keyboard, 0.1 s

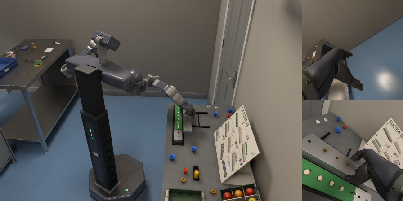R 234 1068 1369, 2 100 -1, 100 -2 -10, 50, tips 15 15 125, 24 80 126, 6 80 125, -10 43 56, -22 41 51. L -470 951 2037, 0 100 0, 0 0 -100, 96, tips 15 12 123, 21 -106 124, 4 -106 125, -13 -107 122, -28 -104 102. Base. Camera 2023, -1 56 83, 100 2 0

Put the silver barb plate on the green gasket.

R> a11 r2 w21 x15 thumb -1 -2 1 index 0 1 0 middle 0 2 0
